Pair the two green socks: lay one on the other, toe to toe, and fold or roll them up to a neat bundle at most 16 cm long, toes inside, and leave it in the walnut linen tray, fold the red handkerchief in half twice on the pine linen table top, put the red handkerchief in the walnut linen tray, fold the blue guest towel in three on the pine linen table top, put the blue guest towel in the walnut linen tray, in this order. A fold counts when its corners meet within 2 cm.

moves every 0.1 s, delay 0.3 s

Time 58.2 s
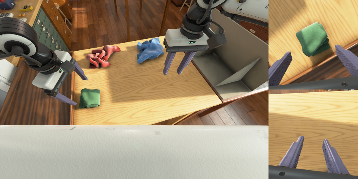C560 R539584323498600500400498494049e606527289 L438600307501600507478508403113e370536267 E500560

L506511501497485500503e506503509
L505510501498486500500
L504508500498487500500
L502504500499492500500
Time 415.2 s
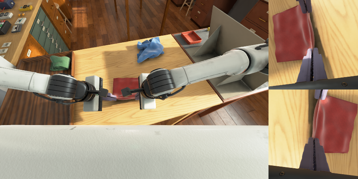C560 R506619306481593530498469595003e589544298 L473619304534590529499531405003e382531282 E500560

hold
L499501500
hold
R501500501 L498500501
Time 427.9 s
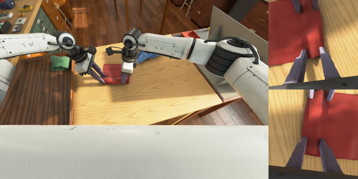C560 R486624340478598503504498600033e563551304 L453624340531595500494502400033e386536287 E500560

hold
hold
hold
hold
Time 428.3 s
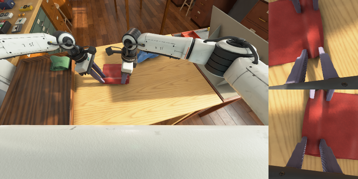C560 R486624339478598503503498600033e563551304 L453624340531595500494502400029e386536287 E500560

hold
R501504501500500500496 L500504499500500501497
hold
L500504499499500500500
hold
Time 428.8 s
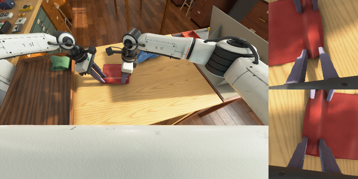C560 R486624339478598503503498600030e563551304 L453624340531595500494502400029e386536287 E500560

hold
hold
R501504501499500499496 L500504499499500500496
hold
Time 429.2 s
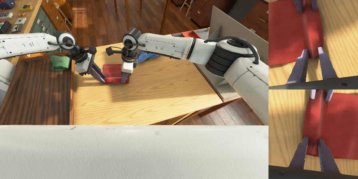C560 R486624339478597503503498600027e563551304 L453624340531595500494502400026e386536287 E500560

R501504501500500500500
hold
hold
hold
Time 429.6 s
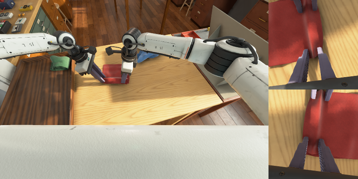C560 R486624340478598502503498600023e562551304 L453624340531595500494501400023e386536287 E500560

R502504500500500500496 L499505499500500500497
hold
hold
hold
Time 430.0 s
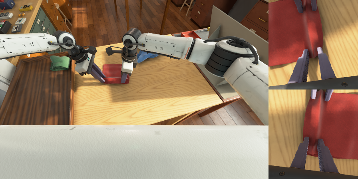C560 R486624339478597503503498600020e563551304 L453624340531595500494502400023e386536287 E500560

hold
hold
R501504501500500499496 L499504498499500501496
hold
hold
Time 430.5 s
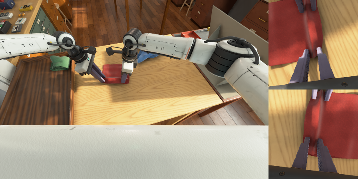C560 R486624339477597503503498600020e563552304 L453624340531595500494502400020e386536287 E500560

hold
hold
hold
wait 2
R501504500499500499496 L499504499499500500497
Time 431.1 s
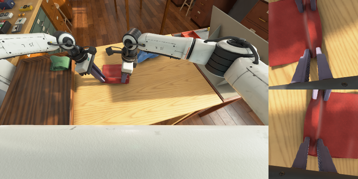C560 R486624339478597503503498600020e563551304 L453624340531595500494502400016e386536287 E500560

hold
R501504500500500500500
hold
R501504500500500500496 L499504498499500500497
